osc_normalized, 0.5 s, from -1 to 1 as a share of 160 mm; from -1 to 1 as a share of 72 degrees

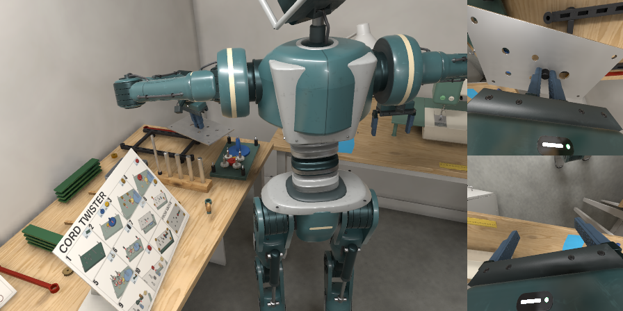R 274 -332 149, 0 0 -100, 0 100 0, 110. L 444 362 142, 13 -12 -98, 68 74 0, 15. Base. Camera -903 210 869, 84 2 -55, -3 -100 -7

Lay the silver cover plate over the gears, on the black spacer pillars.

[0.000, 0.000, 0.000, 0.000, 0.000, 0.000, -1.00, -0.125, -0.258, -0.007, -0.001, 0.004, -0.270, 1.00, 0.000, 0.000, 0.000]
